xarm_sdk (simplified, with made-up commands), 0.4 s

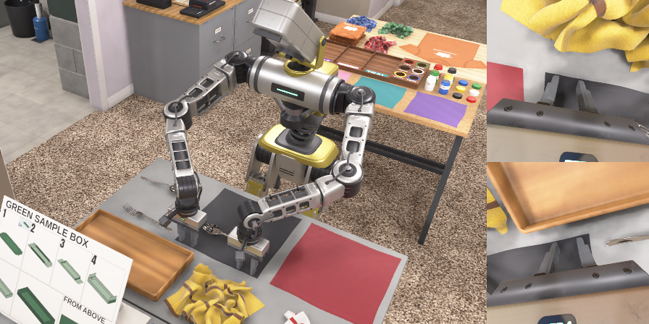R 544 -90 833, 0 0 -100, 0 -100 0, 34. L 542 118 833, 0 0 -100, 1 -100 0, 35. Base. Camera 1433 566 1952, -71 -38 -59, -50 86 5
right.set_servo_cartesian([543.8, -90.1, 833.2, -179.9, 0.0, 0.0])
right.set_gripper_position(265)
left.set_servo_cartesian([542.2, 117.9, 833.2, 180.0, -0.1, 0.5])
left.set_gripper_position(267)
base.move(0.0, 0.0, 0.0)

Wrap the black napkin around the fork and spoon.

right.set_servo_cartesian([543.5, -86.5, 829.2, -179.9, -0.1, 0.0])
right.set_gripper_position(190)
left.set_servo_cartesian([542.2, 114.8, 829.2, 180.0, 0.2, 0.5])
left.set_gripper_position(193)
base.move(-0.2, 0.0, 0.0)
